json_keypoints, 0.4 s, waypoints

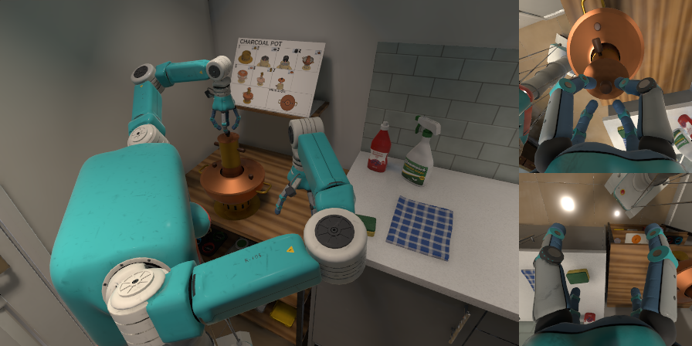R 417 -32 343, 0 0 -100, 0 100 0, 126, tips 0 -73 123, 72 0 123, 0 72 123, -72 0 123. L 304 420 385, -1 0 -100, 29 96 0, 38, tips 0 26 123, 26 0 123, 0 -26 123, -25 0 123. Base. Camera 162 -586 882, 20 79 -58, 96 -29 -6
{"right": {"points": [417.5, -31.9, 463.5, 417.3, -105.0, 343.5, 417.1, 41.1, 343.5], "thumb": [0.0, -72.6, 123.2], "index": [72.4, 0.0, 123.3], "middle": [0.0, 72.4, 123.3], "ring": [-72.4, 0.0, 123.3]}, "left": {"points": [304.9, 419.3, 505.5, 312.2, 447.5, 385.5, 295.3, 391.6, 385.5], "thumb": [0.0, 26.1, 122.9], "index": [26.0, 0.0, 122.6], "middle": [0.0, -25.6, 123.1], "ring": [-24.8, 0.0, 122.9]}, "base": [0.0, 0.0, 0.000]}

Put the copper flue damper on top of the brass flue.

{"right": {"thumb": [0.0, -72.5, 123.2], "middle": [0.0, 72.3, 123.3]}, "left": {"points": [292.8, 398.9, 522.3, 304.6, 440.8, 402.3, 278.6, 357.5, 402.4], "thumb": [0.0, 43.2, 123.1], "index": [43.5, 0.0, 122.8], "middle": [0.0, -43.5, 123.4], "ring": [-43.4, 0.0, 123.2]}}
